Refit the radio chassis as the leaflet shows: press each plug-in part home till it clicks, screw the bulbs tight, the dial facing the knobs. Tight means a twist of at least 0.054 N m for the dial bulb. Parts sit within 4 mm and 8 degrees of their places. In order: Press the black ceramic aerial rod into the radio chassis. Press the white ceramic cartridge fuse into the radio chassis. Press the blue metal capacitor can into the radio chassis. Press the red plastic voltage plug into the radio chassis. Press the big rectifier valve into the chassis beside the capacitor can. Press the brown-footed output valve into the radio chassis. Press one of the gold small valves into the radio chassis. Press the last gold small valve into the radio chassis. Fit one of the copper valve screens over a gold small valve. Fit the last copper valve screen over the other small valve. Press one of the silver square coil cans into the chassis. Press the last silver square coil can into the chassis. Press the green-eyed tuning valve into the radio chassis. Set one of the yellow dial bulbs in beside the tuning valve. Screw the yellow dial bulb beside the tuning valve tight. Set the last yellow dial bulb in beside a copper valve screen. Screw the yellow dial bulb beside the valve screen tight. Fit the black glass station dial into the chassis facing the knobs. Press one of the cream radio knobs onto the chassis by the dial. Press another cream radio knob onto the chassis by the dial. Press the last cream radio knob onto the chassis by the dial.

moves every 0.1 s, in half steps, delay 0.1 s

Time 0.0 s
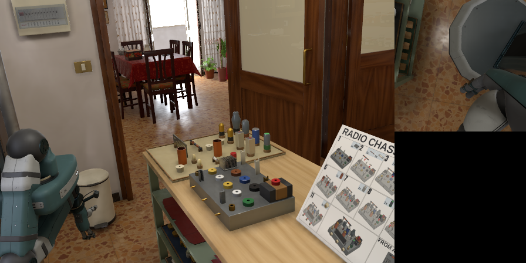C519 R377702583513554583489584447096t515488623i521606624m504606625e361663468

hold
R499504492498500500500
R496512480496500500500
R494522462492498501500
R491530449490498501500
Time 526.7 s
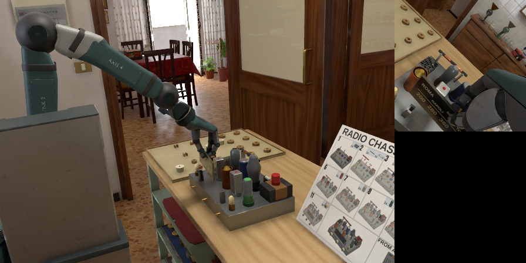C519 R501609515499600500593501537000t516540625i521555626m503553625e408507474

B482500500
B491500500
hold
hold
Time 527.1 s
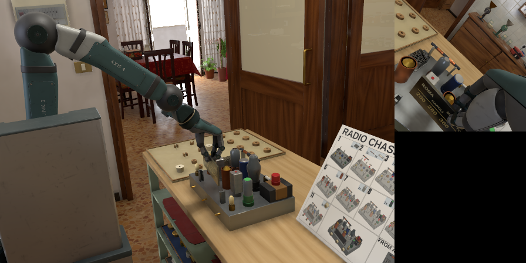C519 R503609511499600500593501537000t516540625i521555626m503553625e410507469

hold
hold
B495500500
B482500500
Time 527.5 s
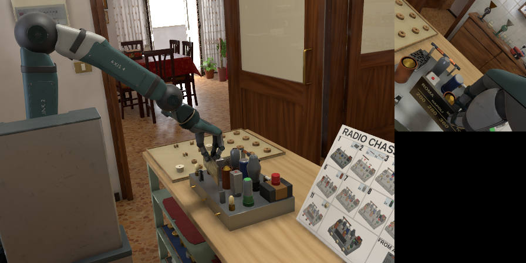C519 R503609510499600500593501537000t516540625i521555626m503553625e410507469

Rt500519493 B468500500
B462500499
B467500499
B481500500
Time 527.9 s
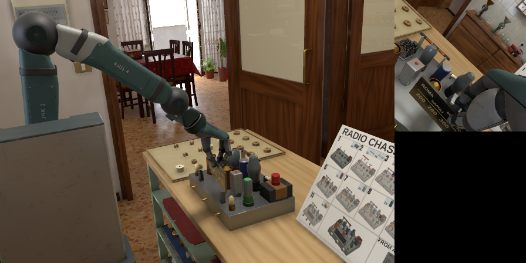C519 R509609496499600500593501537000t515540625i521555626m503553626e415507456

hold
hold
hold
hold
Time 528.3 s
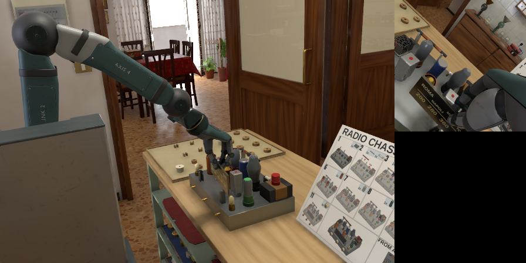C519 R509609496499600500593501537000t515540625i521555626m503554626e416507454

hold
hold
R491502522500494500500
R479504544502490499500
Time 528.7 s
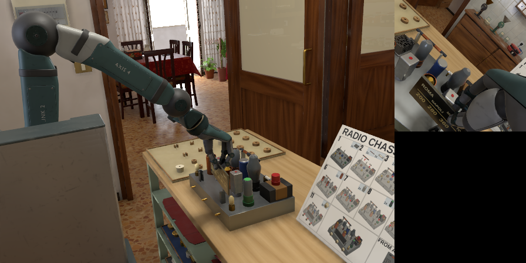C519 R509609497499600500592501538000t515540625i521555626m503554626e416507455

R476506552502488499500
R478506548502488499500
R481508545502490499500
R485508540502492499500
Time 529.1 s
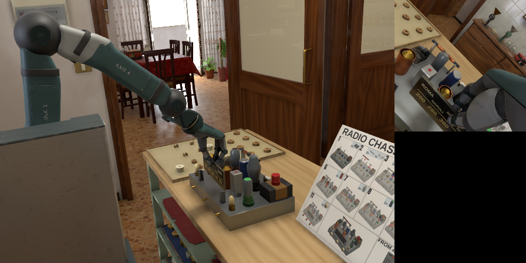C519 R504610507501600502589499546000t515540625i521555626m503554626e417507456

R486506532502494500500
R490506524502496500500
R494506515t499518492i500488495m501492495
R498504508
